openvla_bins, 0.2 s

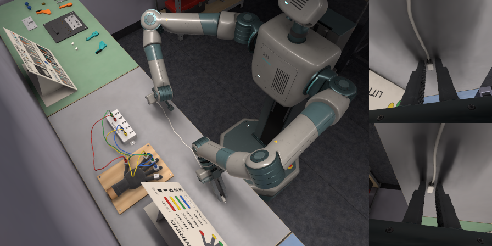R -174 -150 1541, -31 -5 95, -84 48 -25, 19. L 167 324 1225, 36 87 33, 87 -44 23, 19. Camera 2032, -5 -53 -85

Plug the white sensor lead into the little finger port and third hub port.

128 128 128 127 127 127 38 128 128 128 128 128 128 38
